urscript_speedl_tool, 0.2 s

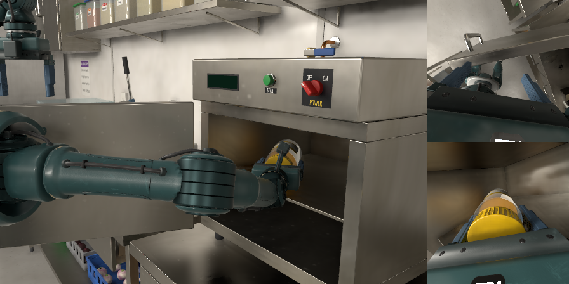R 182 256 988, 29 -7 95, 96 0 -29, 89. L -439 65 915, 0 100 0, 99 0 -17, 110. Camera 1405, 0 20 98, 100 -1 0

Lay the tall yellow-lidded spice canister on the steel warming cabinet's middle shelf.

speedl(in_tool([0.001, 0.001, -0.002, 0.00, 0.00, 0.00]), a=5) # right
rq_move(30) # right
speedl(in_tool([0.000, 0.000, 0.000, 0.00, 0.00, 0.00]), a=5) # left
rq_move(0) # left
